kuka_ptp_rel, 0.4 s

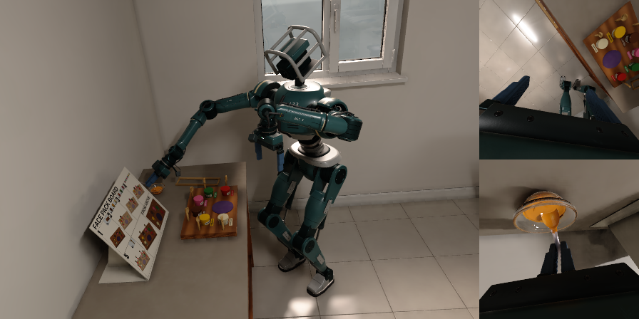R joints 83 38 -115 58 -144 23 -101, 731 -355 71, 81 -9 -57, 12 99 0, 8. L joints 116 52 -93 88 106 -108 39, 469 299 351, 0 0 -100, 0 -100 0, 110. Torso joints 375. Base. Camera 1215 1235 1017, -48 -74 -47, -81 59 -9

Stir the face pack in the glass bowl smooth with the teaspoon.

R: PTP_REL {A1 0.32, A2 0.42, A3 -1.10, A4 -1.66, A5 2.23, A6 -2.16, A7 -1.84}
R: GRIP(0.0)
